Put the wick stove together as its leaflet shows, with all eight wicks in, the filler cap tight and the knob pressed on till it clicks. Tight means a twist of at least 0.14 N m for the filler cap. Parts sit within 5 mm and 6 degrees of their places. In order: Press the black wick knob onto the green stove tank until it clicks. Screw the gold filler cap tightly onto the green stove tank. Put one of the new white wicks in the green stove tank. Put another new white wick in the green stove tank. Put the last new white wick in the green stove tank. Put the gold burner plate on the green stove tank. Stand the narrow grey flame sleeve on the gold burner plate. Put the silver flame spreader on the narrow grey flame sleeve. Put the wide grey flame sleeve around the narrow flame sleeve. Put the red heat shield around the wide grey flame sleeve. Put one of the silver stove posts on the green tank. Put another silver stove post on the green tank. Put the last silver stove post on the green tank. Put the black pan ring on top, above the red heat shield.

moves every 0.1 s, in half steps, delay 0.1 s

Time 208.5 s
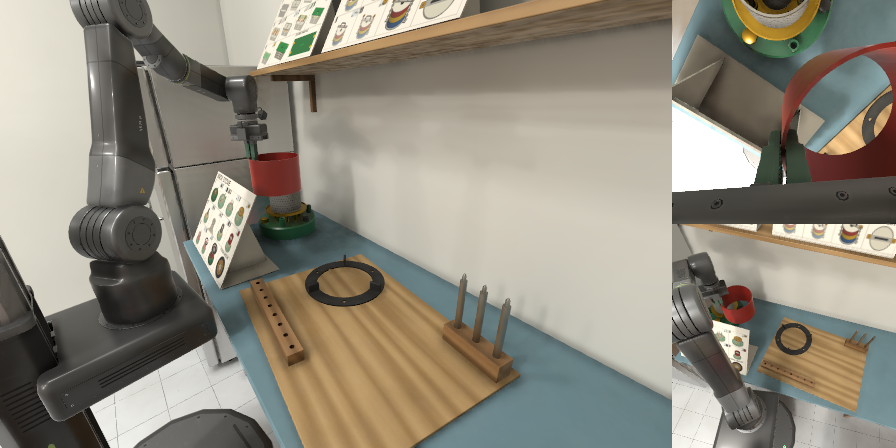C522 R430546505500600499596500472004e396453426

R480500603
R491504604
R499506603
R504508601
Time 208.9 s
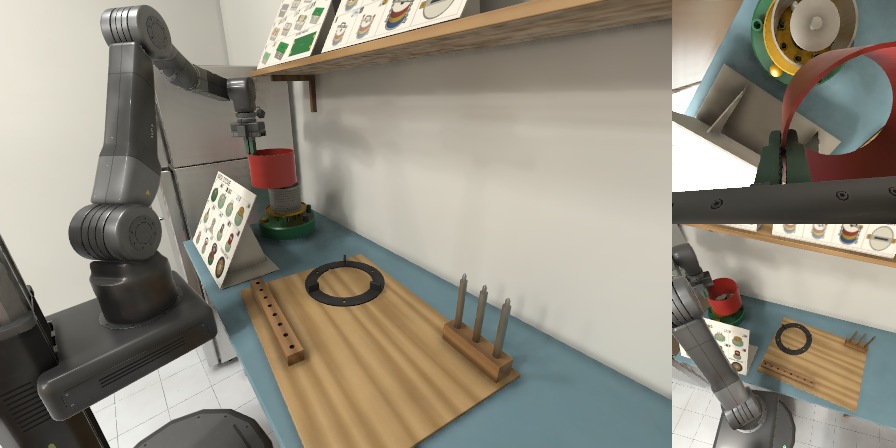C522 R424546531500600499596500472004e396464449

R507508593
R508508578
R508506558
R507504536
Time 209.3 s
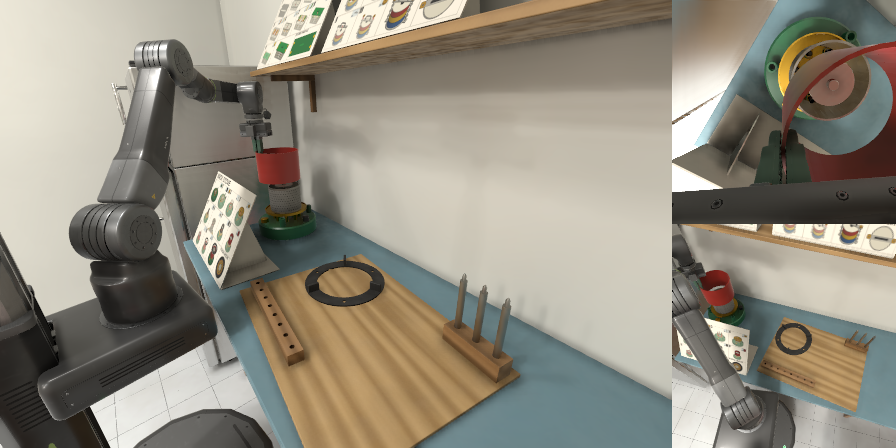C522 R426549551500600499596500472004e398476465

R504502518
hold
R501498498
R501496496501500498500
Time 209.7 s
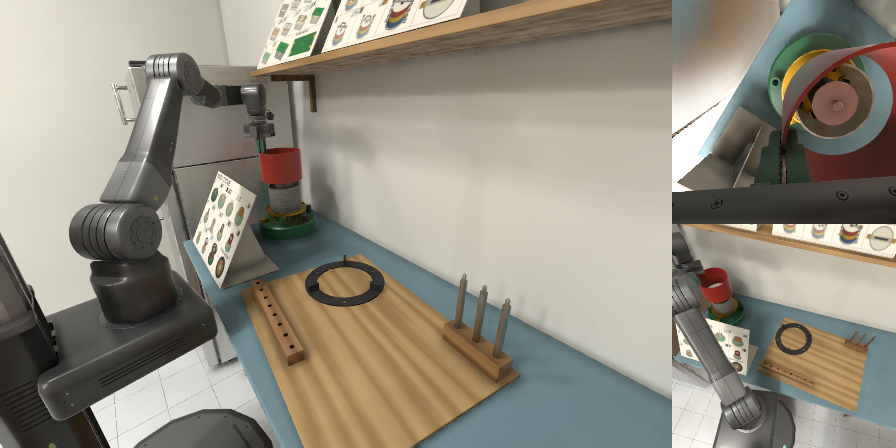C522 R427550555500600500596500472004e399478467

hold
R501504496
R501520496
R501538496
R501554496
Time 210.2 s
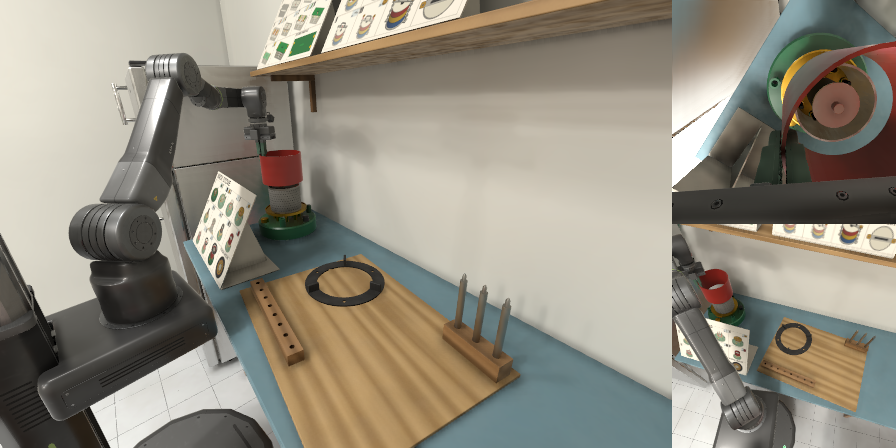C522 R427555555500600500596500472004e399479468

R501564496
R499568496
R499566496
R499560496
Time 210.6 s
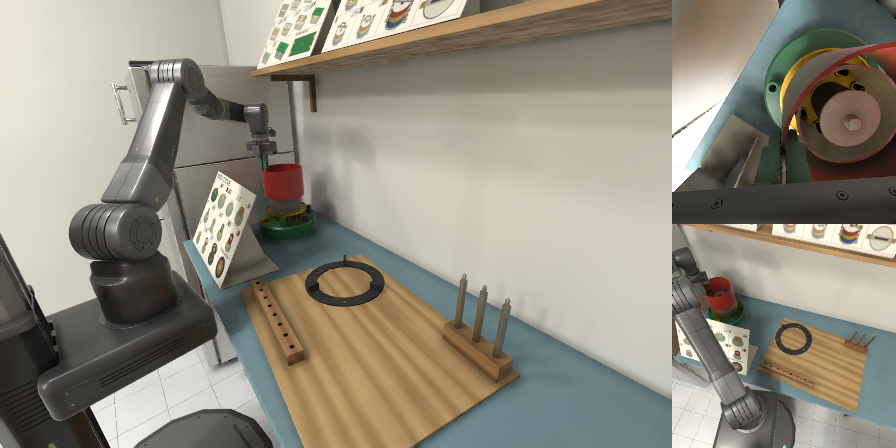C522 R427568555500600500596500472004e399481470

R501550496
R501538496
R501524498
R499516497
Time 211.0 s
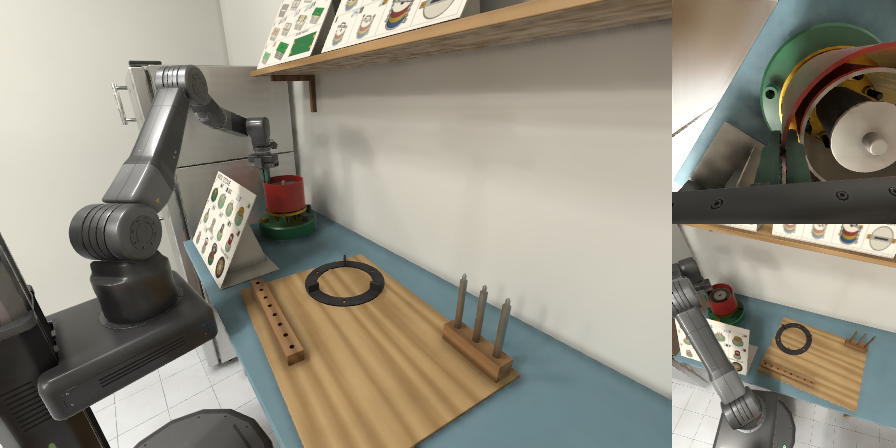C522 R427580555500600500596500472004e400485473

R499510496
hold
hold
hold
hold
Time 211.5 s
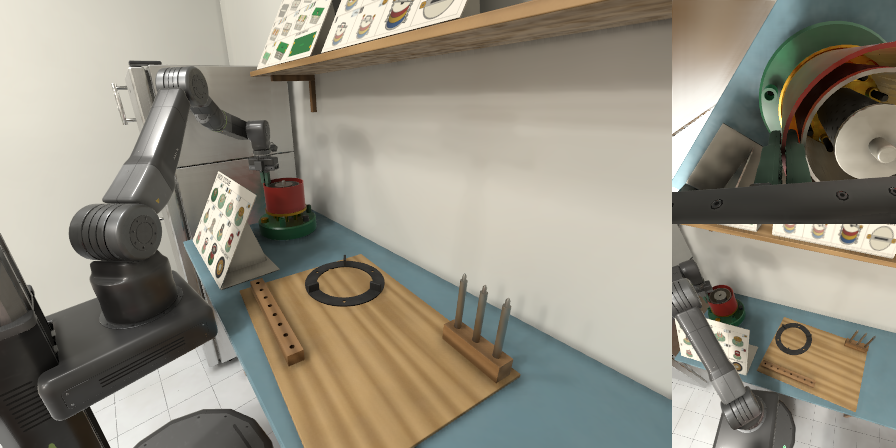C522 R427581554500600500596500472004e399486473

hold
R501498496
R502498494
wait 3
R501498498500500500514
R501498498500500500506
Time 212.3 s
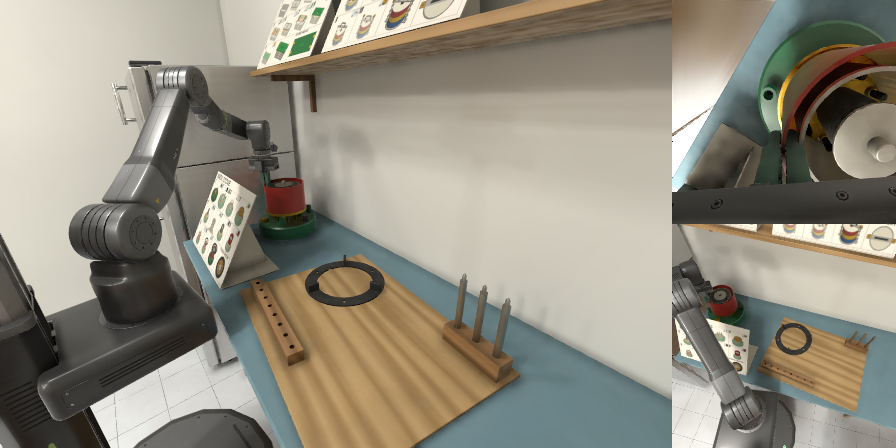C522 R427582554500600500596500472004e400485473

hold
hold
hold
hold
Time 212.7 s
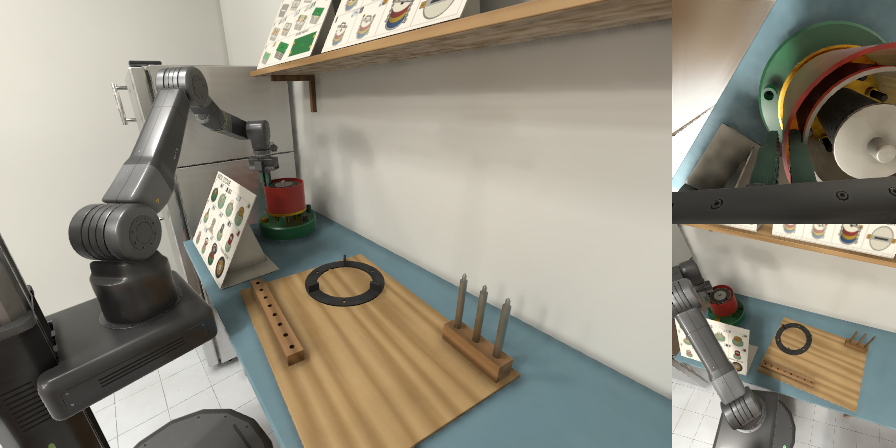C522 R427582554500600500596500472009e400486473

R499496497
R499480497
R499460496
R502452494
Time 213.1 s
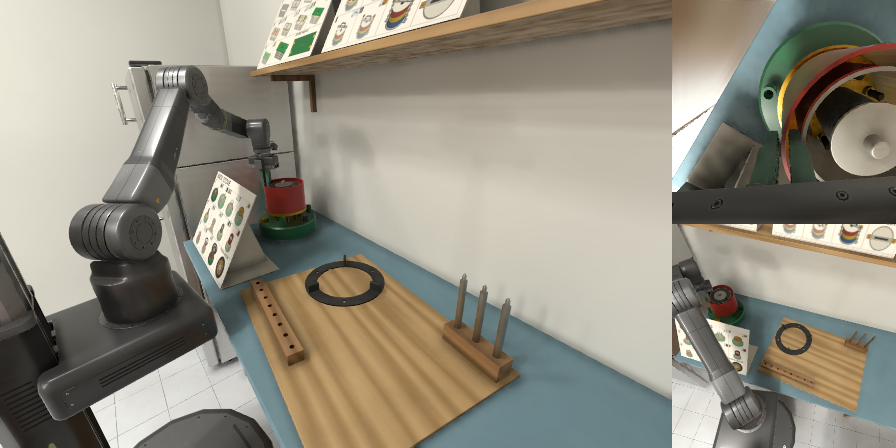C522 R427579554500600500596500472009e400485473

R505454491
R521462473
R539472452
R554478432503500499500
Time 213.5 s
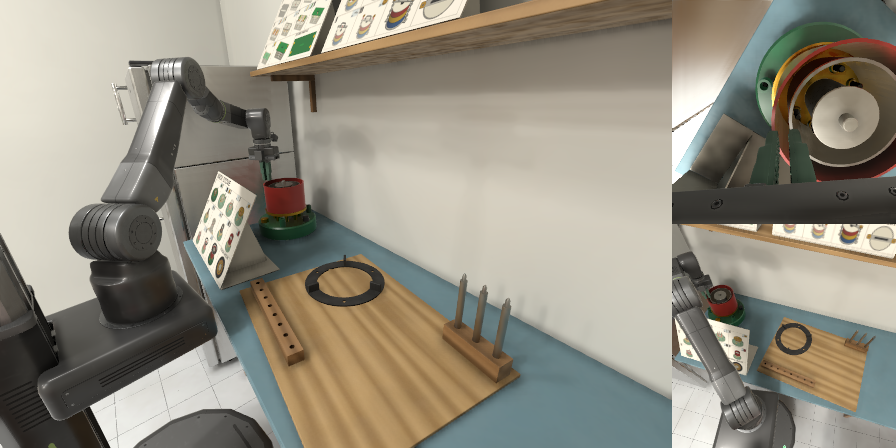C522 R432570549500600500596500472009e401479467

R563482420
R568484415
R568488415503500499500
R569490413
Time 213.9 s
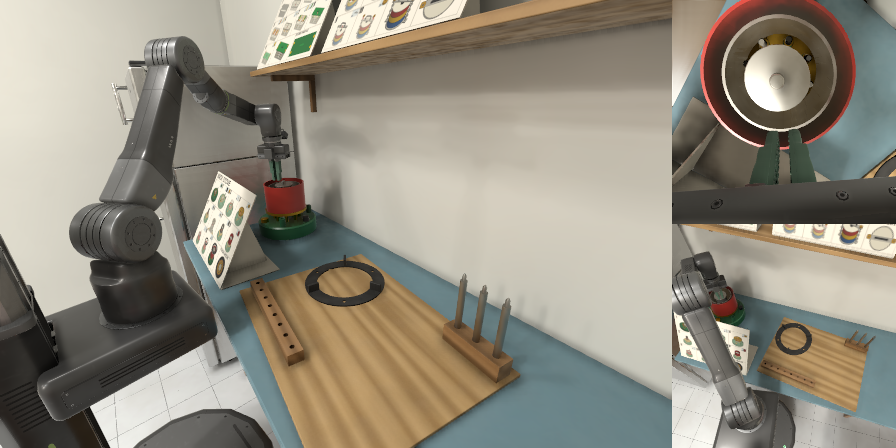C522 R446567531501600502596500472009e407470455

R569490413
R568494415503500499500
R567496413
R567498413503500499500
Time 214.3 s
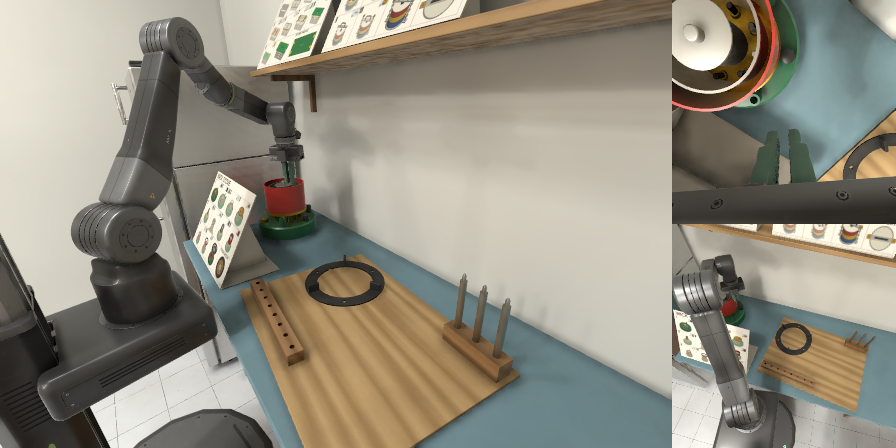C522 R461566513501600504596500473009e412464444

R568500415
R566502415
R566504415503500499500
R566506415
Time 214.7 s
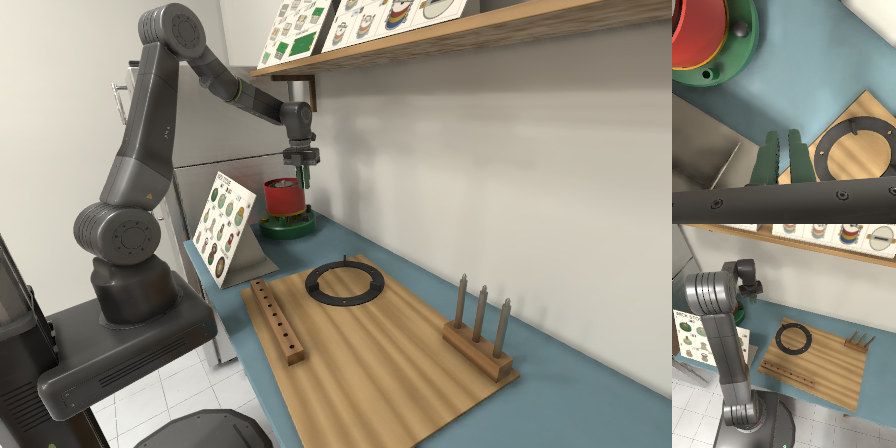C522 R477566494501600506596500473009e418461435

R567508413503502499500
R564510414503502499500
R564510414503500499500
R564512414
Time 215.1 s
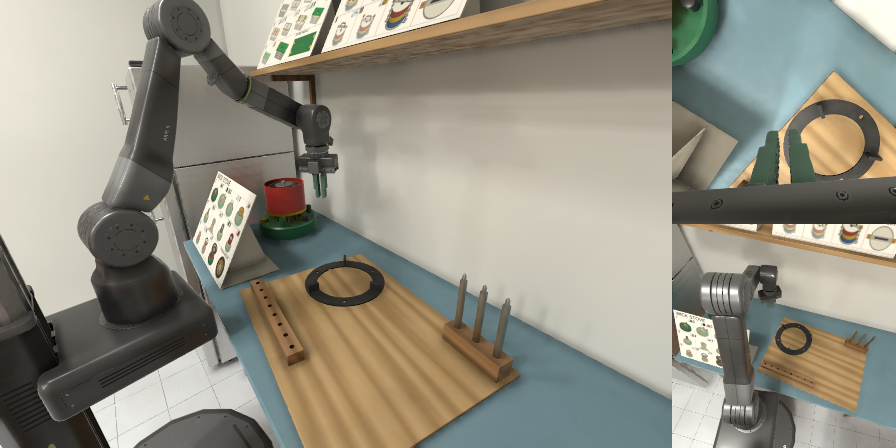C522 R491569476502600508596501472009e425460428

R563512413503500499500
R563510413503500497500
R563508413
R563508413501500498500
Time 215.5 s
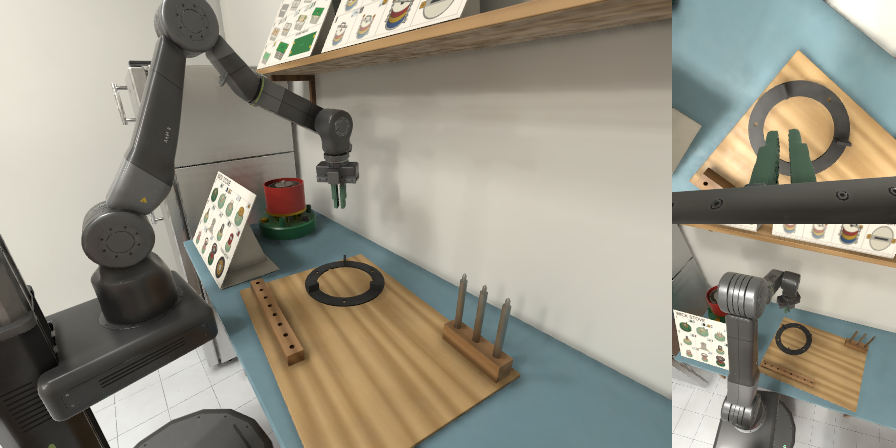C522 R506571457503599510596500473009e433461421

R563506413503500499500
R563504413
R563502413503500499500
R564500414
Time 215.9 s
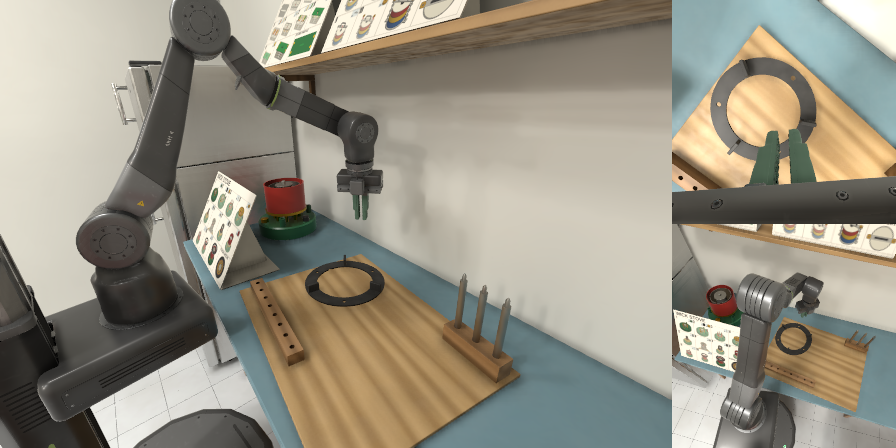C522 R520573438503599513596500473009e442464415

R565500414503500499500
R564500416
R562500415501502496500
R562500415
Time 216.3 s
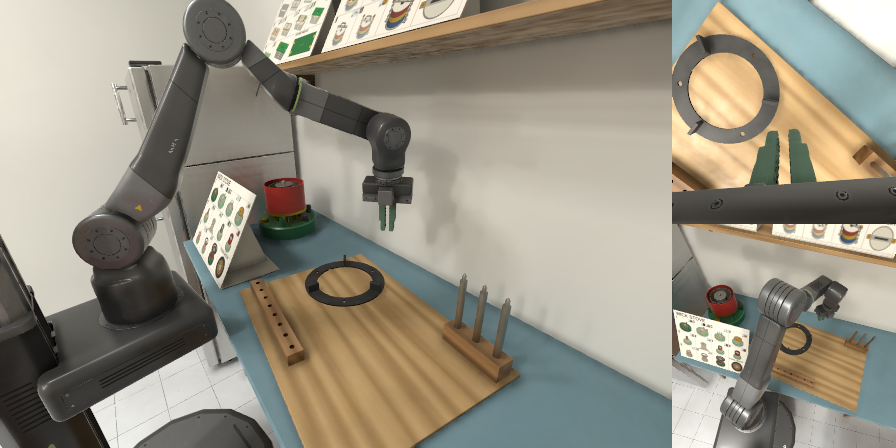C522 R535573419504599514596500472009e452469407

R565498414503500499500
R564500416
R564502416
R564502416501500498500
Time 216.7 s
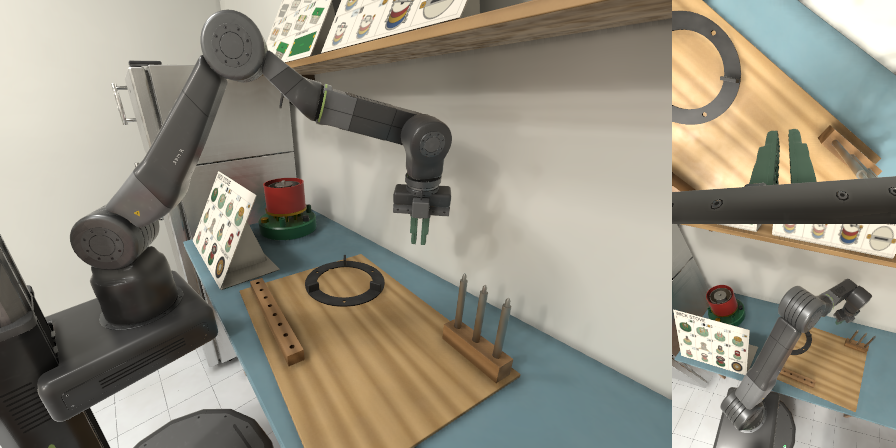C522 R550573400504599516596500473009e463477399

R561504417
R554506427501500498500
R543508441
R528508459
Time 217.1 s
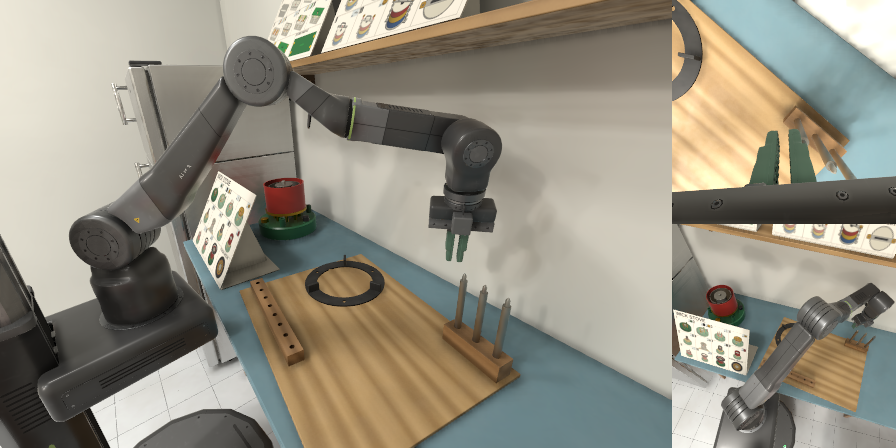C522 R562575384504599517596500473009e472487391

R516510476
R505506491
hold
hold
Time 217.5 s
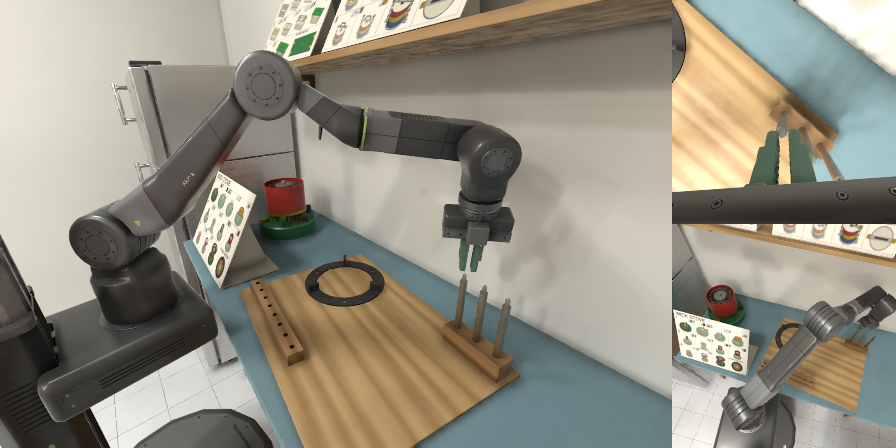C522 R565577381505599516596500473009e475490389

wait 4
R495498503
hold
hold
R497496501
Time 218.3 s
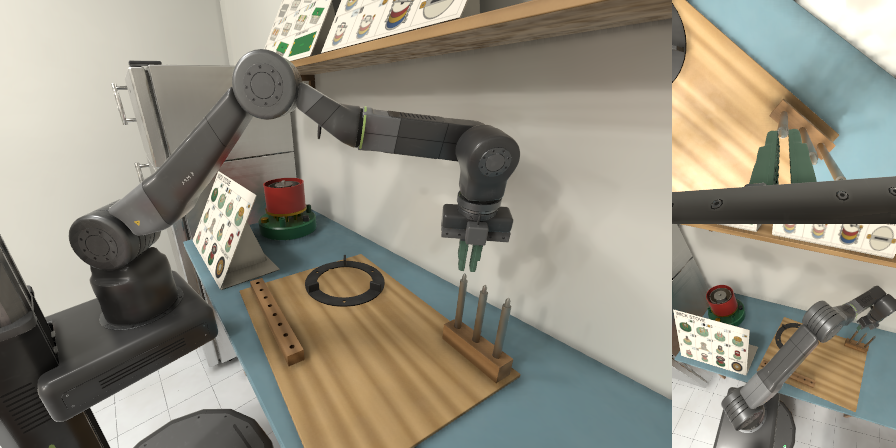C522 R564577381505599516596500473009e474490389

hold
R497498501500500500520
R496498499
hold
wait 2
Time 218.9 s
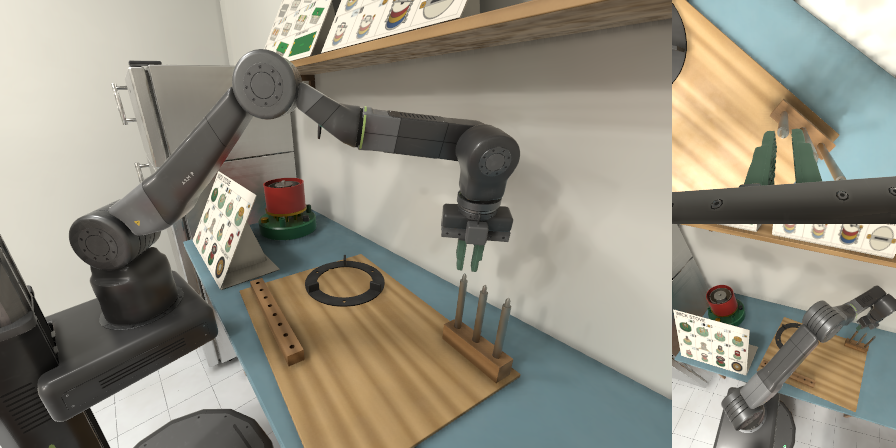C522 R564577381505599516596500473026e474490389

hold
R497504501
R495514503
R495526503
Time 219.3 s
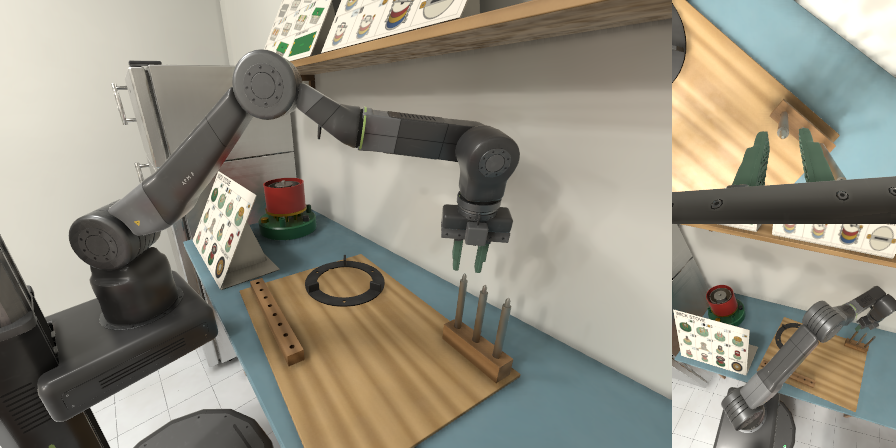C522 R564578381505599516596500473029e475490389

R496530501
R498532499
R498532499
R498530499
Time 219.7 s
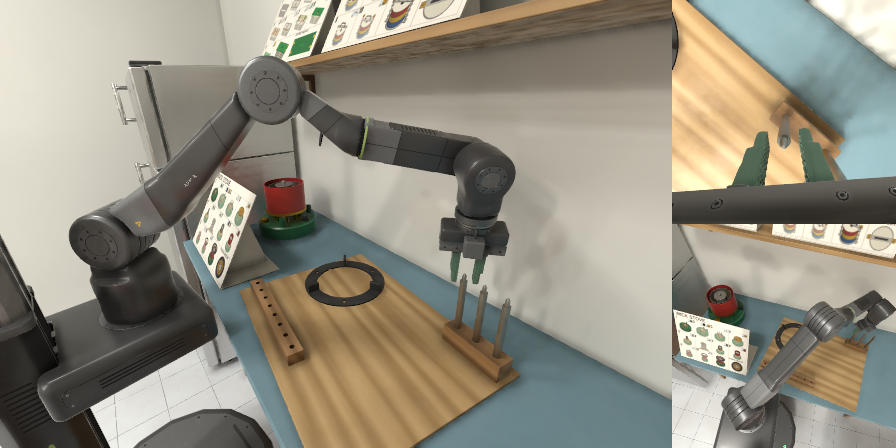C522 R564586381505599516596500473029e477493389

R496524501
R496516501
hold
R498500499
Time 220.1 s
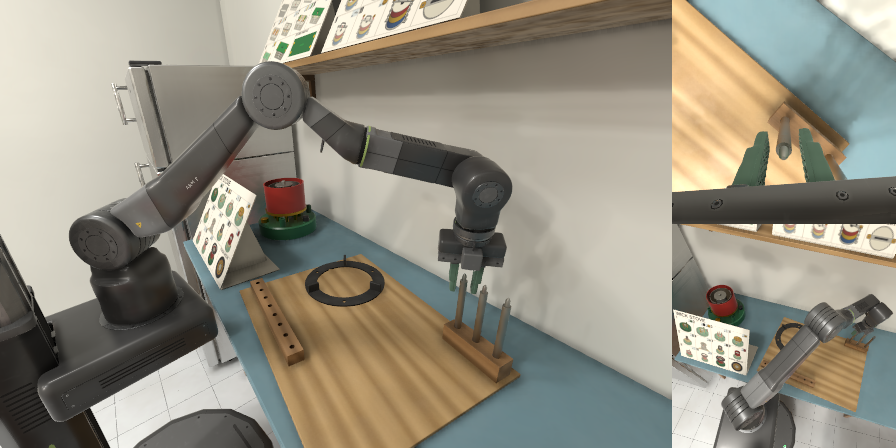C522 R564590381505599516596500473029e478494389

hold
hold
R496498501501500498478
hold
hold
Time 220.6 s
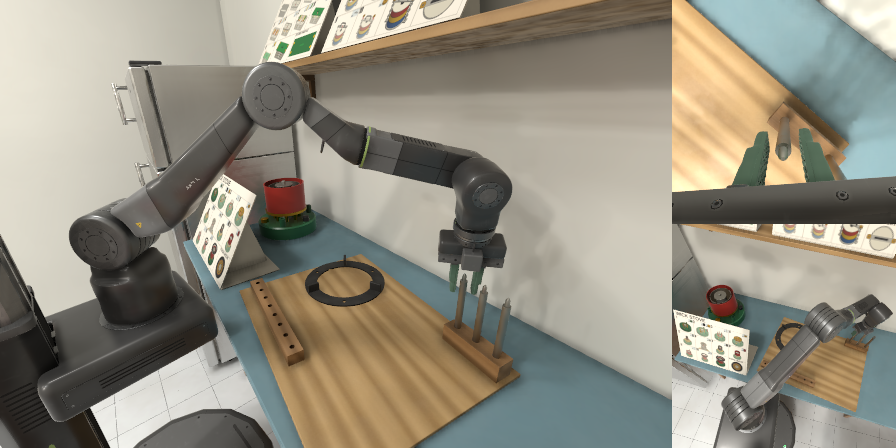C522 R564590381505598517596499473029e477494389

hold
hold
hold
hold
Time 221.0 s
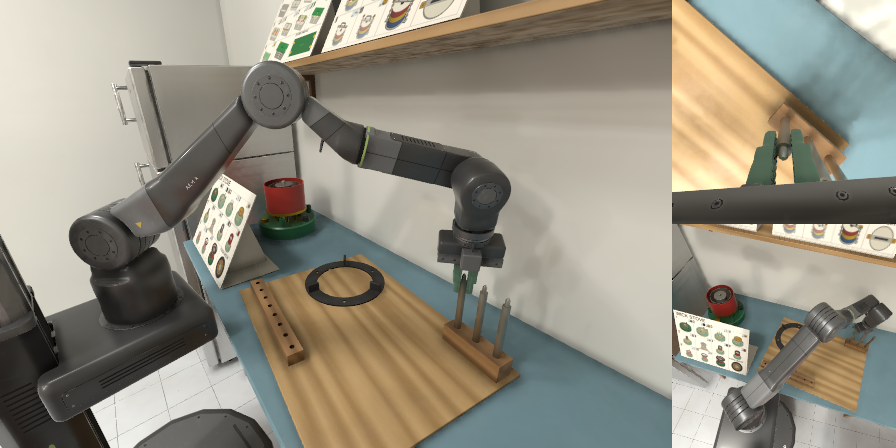C522 R564590381505598517596499473013e477494389

hold
R498488499
R498470499
R498454499
R497444501
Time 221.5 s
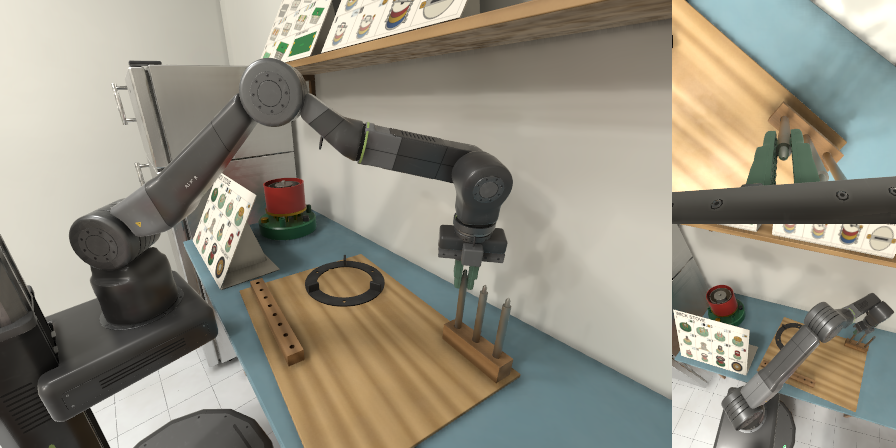C522 R564585381505598517596499473013e476492389

R492446506
R481458519
R464470539
R442480559
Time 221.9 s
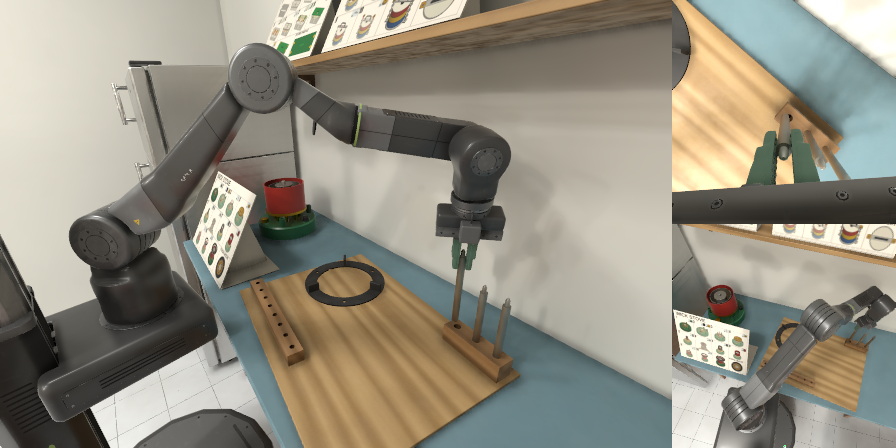C522 R562576384506598517596499473013e473488390

R429484573
R425486580
R422490582501498503500
R422492582
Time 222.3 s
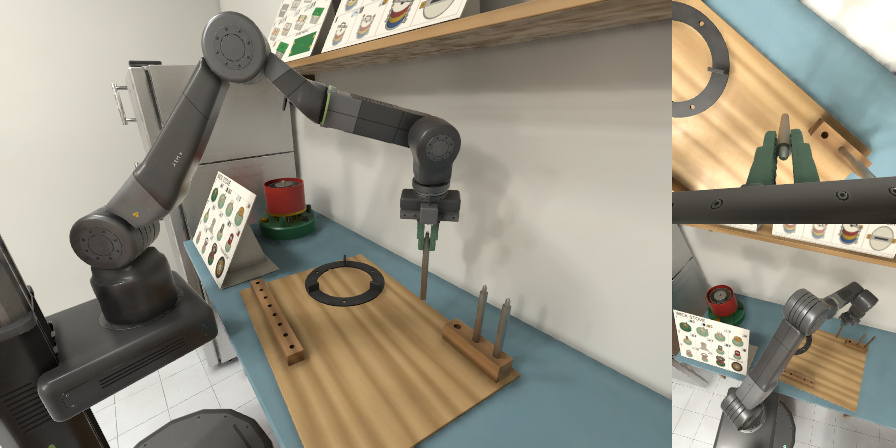C522 R545573403505598517596499473013e459473399

R423490580500496500500
R421488579500494500500
R420488581500494500500
R422490582500494500500
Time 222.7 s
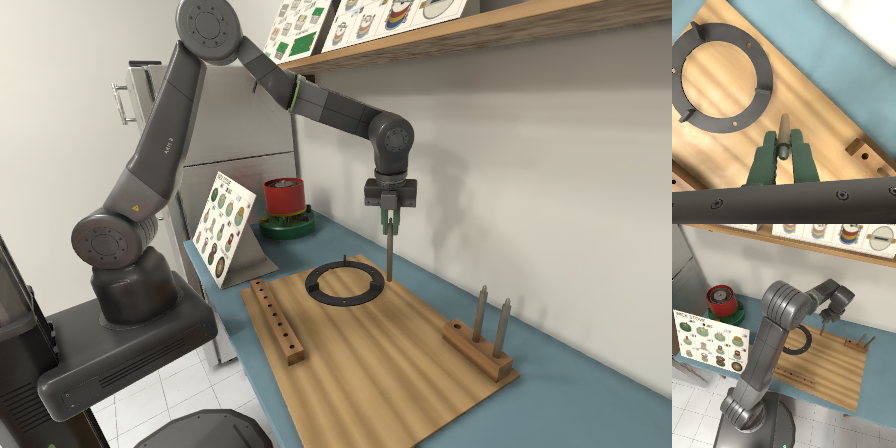C522 R528572420505598517597499476013e446465406

R422488582502494501500
R423488580502494501500
R425486580500494500500
R425486585499494502500
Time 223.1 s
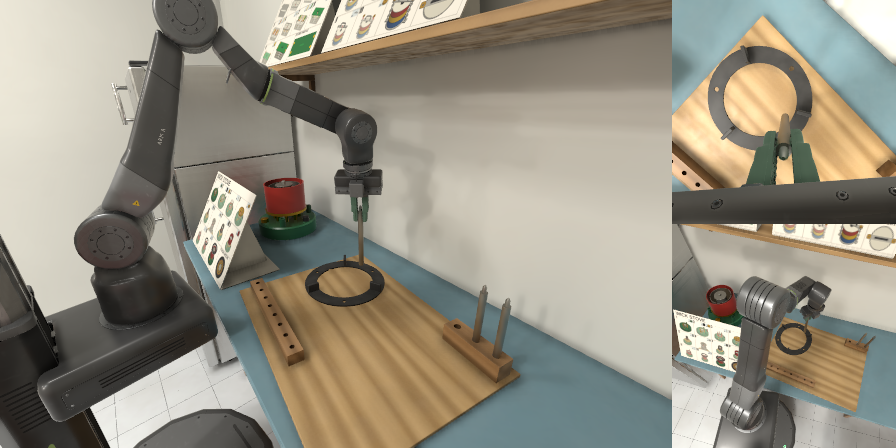C522 R511570438504598517598499481013e434459412

R427488585501494503500
R431490587502492501500
R432492589500492500500
R434492592500494500500
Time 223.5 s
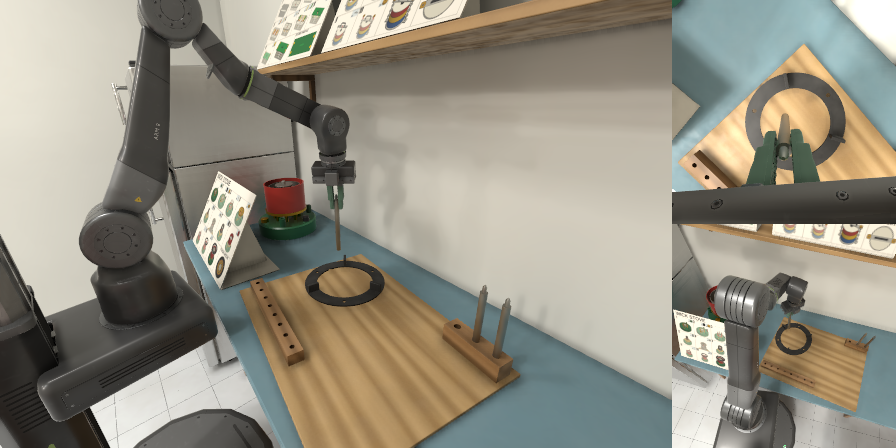C522 R496568458503599517599500486013e425457418

R434492590502494501500
R435492588502492501500
R435492588500494500500
R434492590500494500500
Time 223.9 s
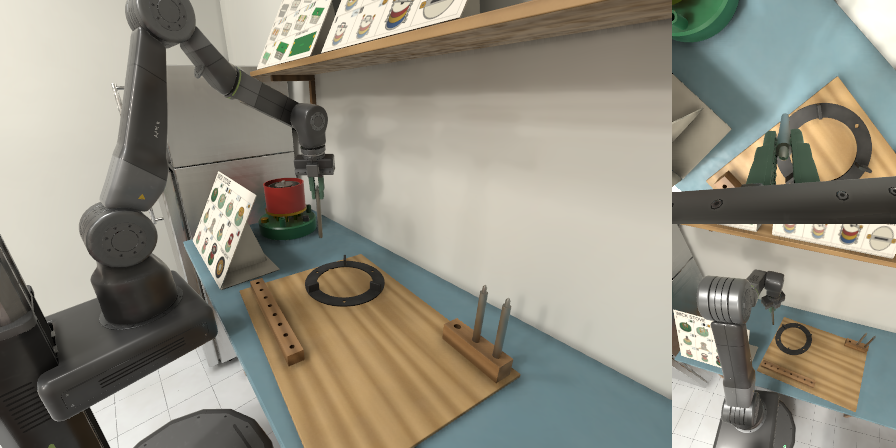C522 R482566478502599517600500491013e418456424

R432492589502494501500
R433492587502494501500
R434492585502494501500
R432494585502494501500
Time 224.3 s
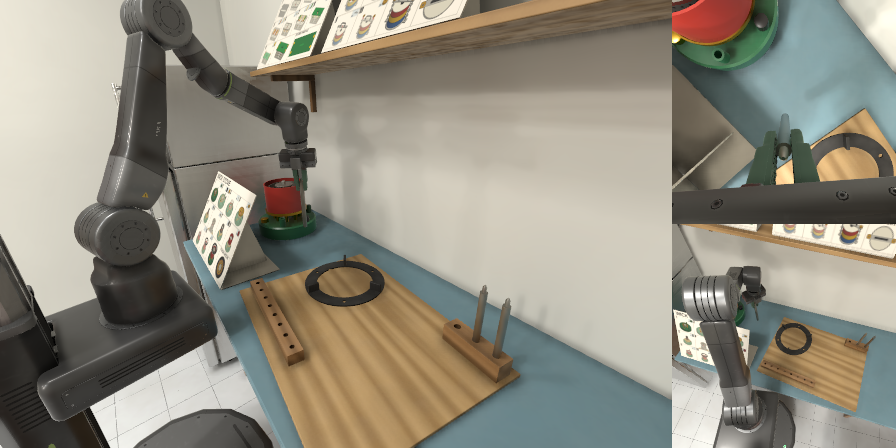C522 R469565495501599517600500495013e414457429

R430494584
R428494583500496500500
R434496579
R441500569
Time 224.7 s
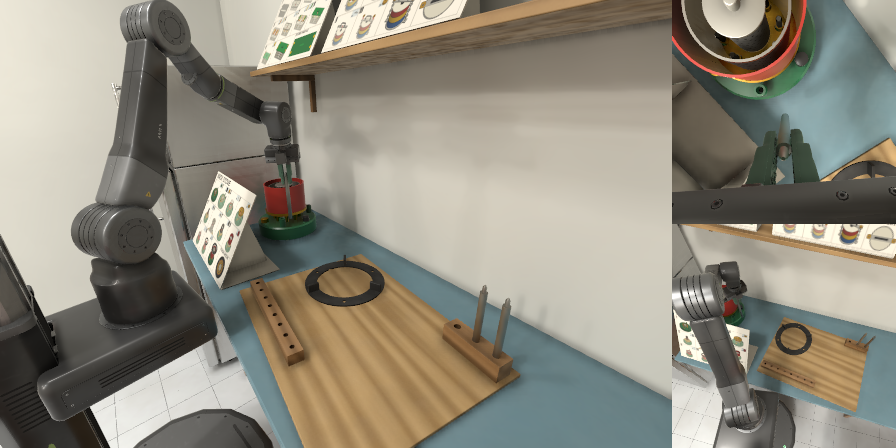C522 R452564516501599517600499498013e407460439

R454504550
R471508530
R486508516
R494504504
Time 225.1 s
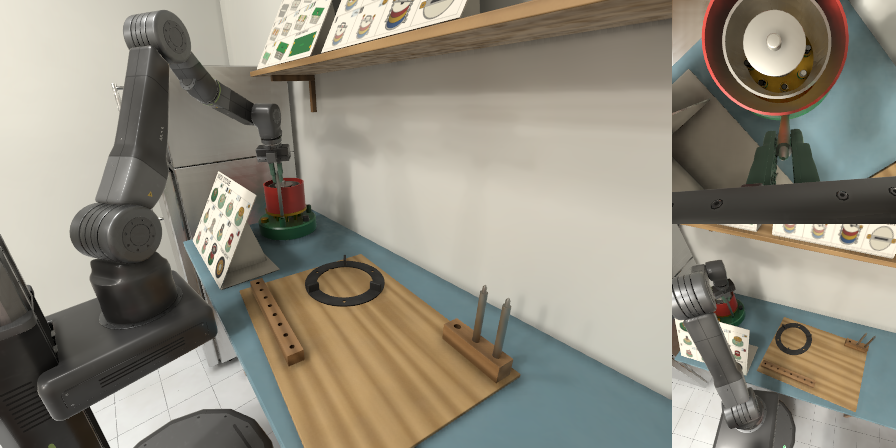C522 R445566525501599517600500498013e405462445

hold
hold
hold
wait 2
R502498494
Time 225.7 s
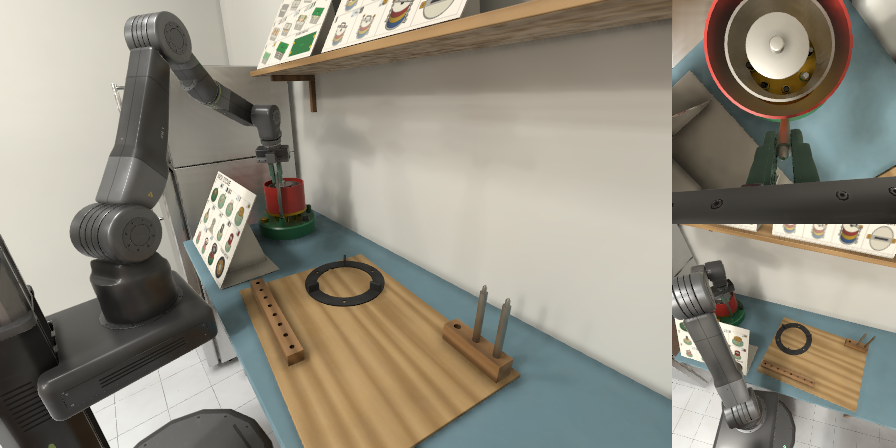C522 R445566525501599517600500498013e405462445

R504498495
hold
hold
hold
R499500497
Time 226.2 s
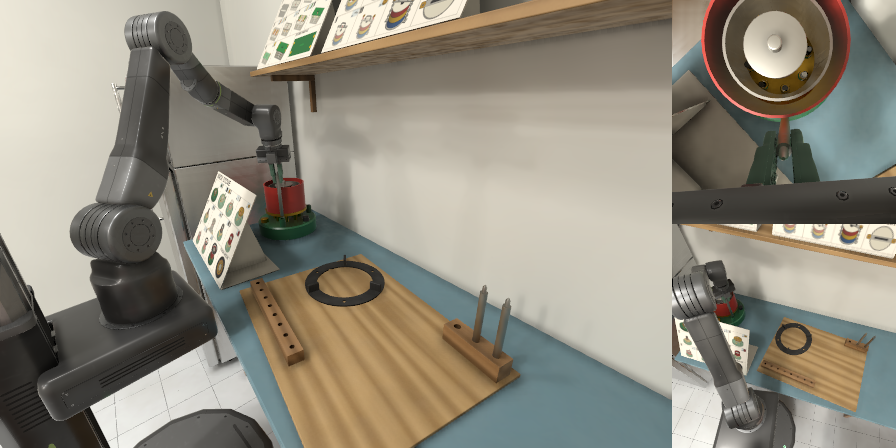C522 R446566525501599517600500498013e405462444

R499504497
R499508497
R499510497
R499508497502500501500
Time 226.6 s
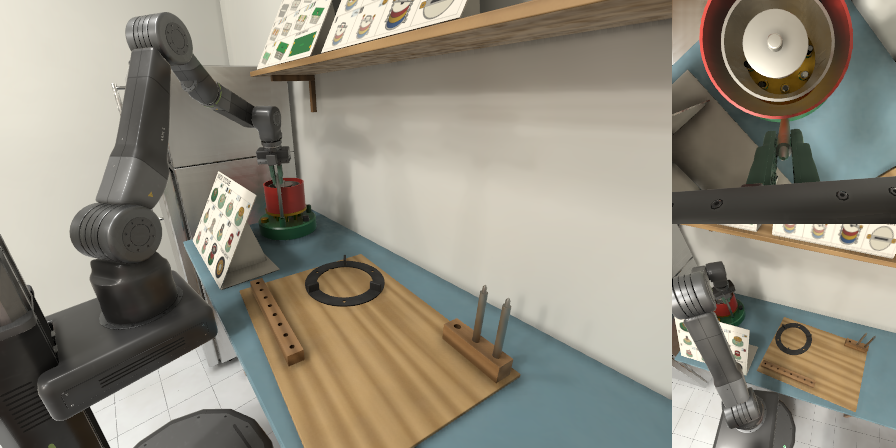C522 R445568525501599517600500498013e406463445

R499508497
R499510496
R501510498
R501508498
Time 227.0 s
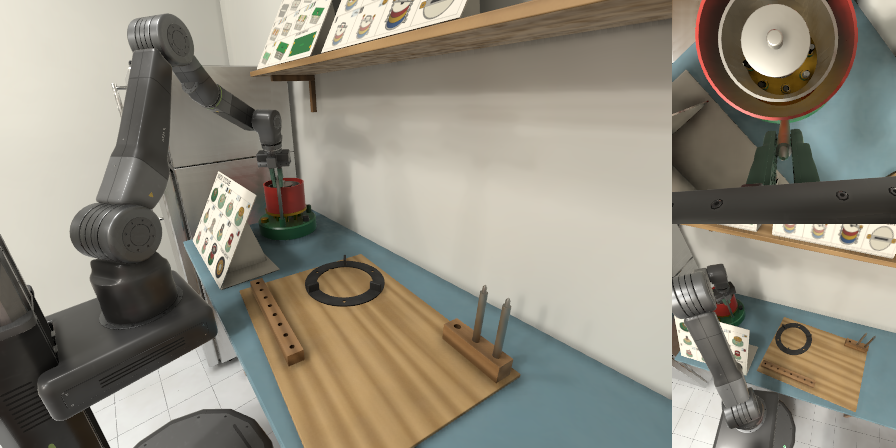C522 R445571525500598518600500498013e406464446

R499510497
R499510496
R499508496
R501508498
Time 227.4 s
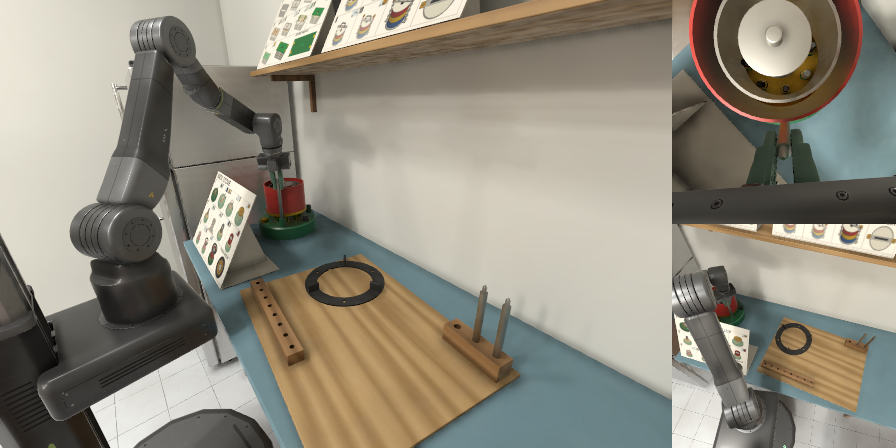C522 R445573525500598518600500498013e406464447

R501510498
R499510497
R499508497
R499508497
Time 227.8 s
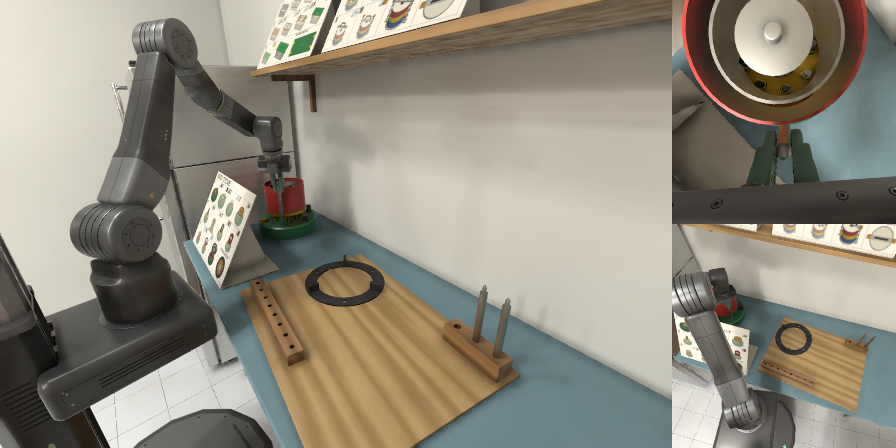C522 R445576525500598518600500498013e407465448

R501508498
R501506498
hold
hold
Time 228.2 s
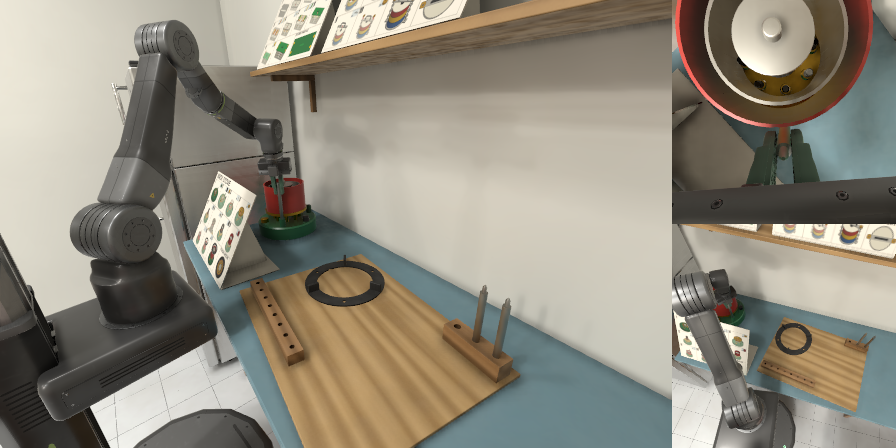C522 R445577525500598518600500498013e407466449

R499498497500500500516
hold
hold
hold
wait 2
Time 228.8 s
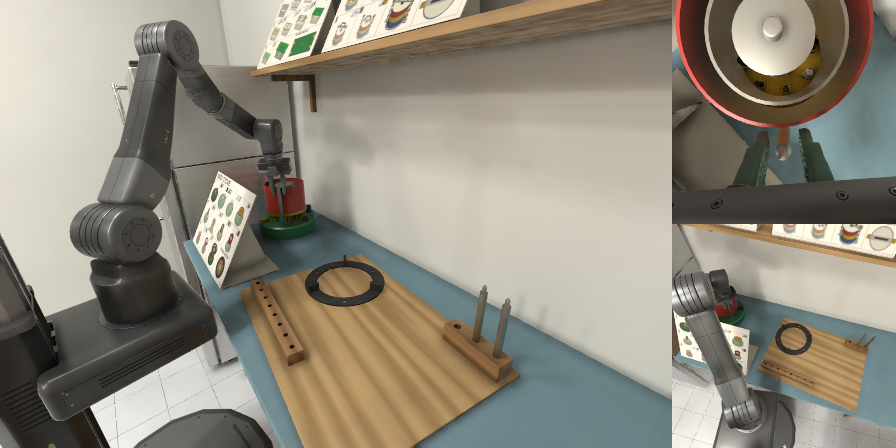C522 R445577525500598518600500498029e407466449

hold
R501486496
R501468496
R499452497
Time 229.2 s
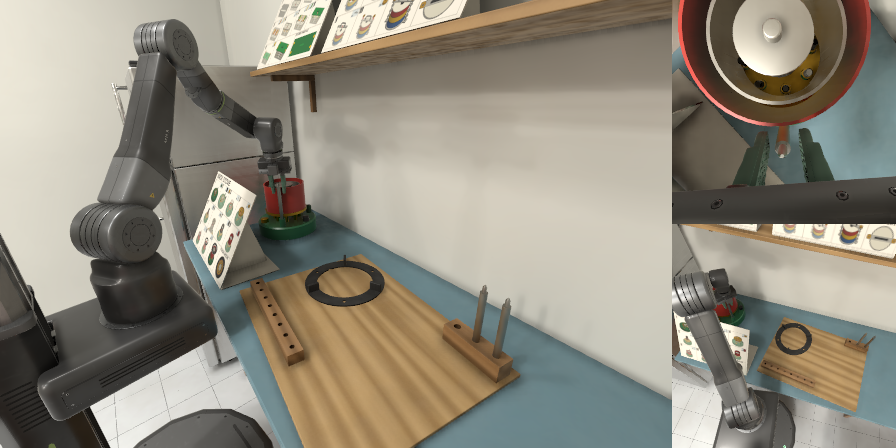C522 R446574525500598518600500498029e407465448

R499444497
R507454485
R519472468
R535484446
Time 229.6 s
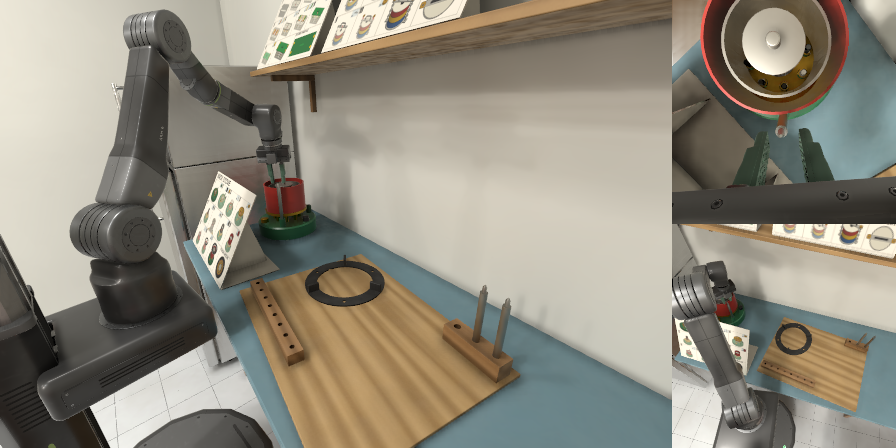C522 R447565522500598518600500498029e406461442

R549492423
R558498410
R559502406500504500500
R559502406500508500500
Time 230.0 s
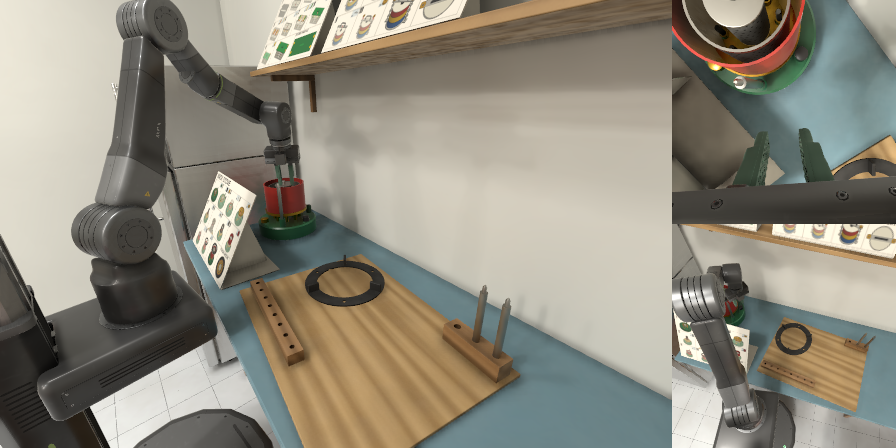C522 R458565506500598518600500498029e408458435

R561504406500510500500
R561506406498512499500
R560506408498512499500
R562506409499514497500
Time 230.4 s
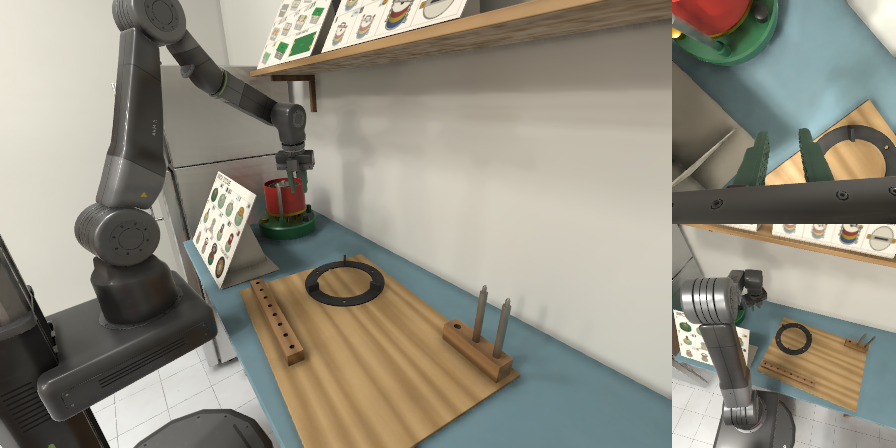C522 R473566484501598518599501489029e414455424

R562506409499514497500
R564506410500514500500
R566508410500516500500
R567508413498516499500
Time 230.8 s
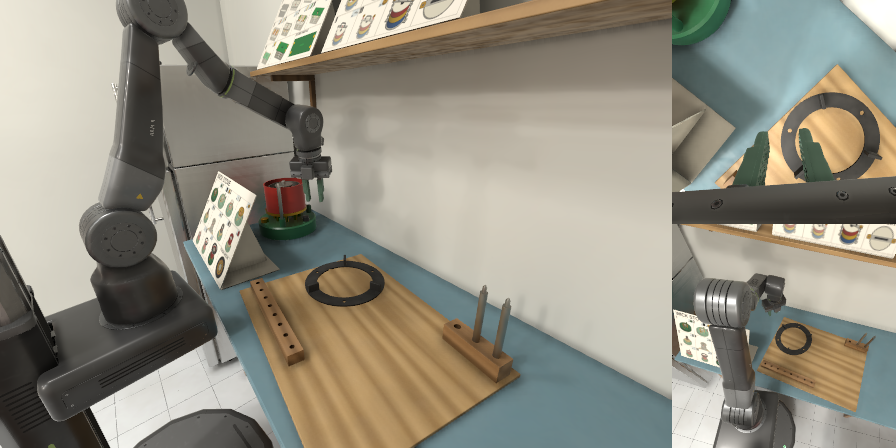C522 R485568466503598518598501479029e418455419

R566506415498516499500
R570508416498516499500
R573510419498516499500
R575510420499516497500
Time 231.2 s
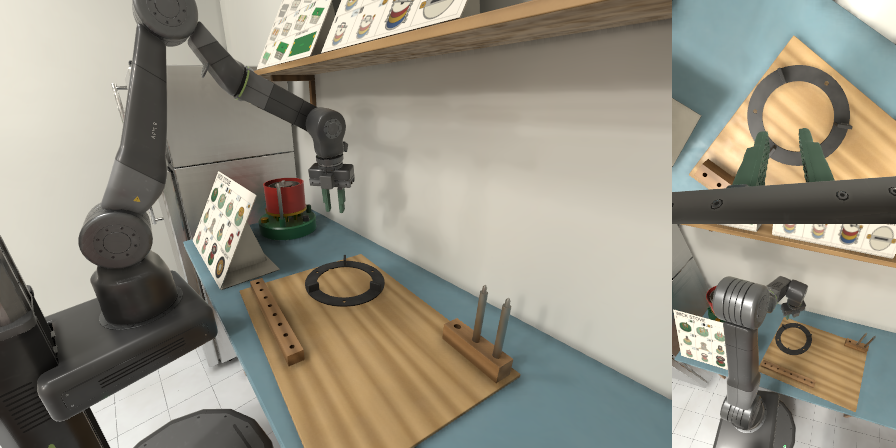C522 R503570446505598517594501466029e428457414

R575508420501514498500
R573506419500514500500
R571504418498514499500
R571504418498512499500
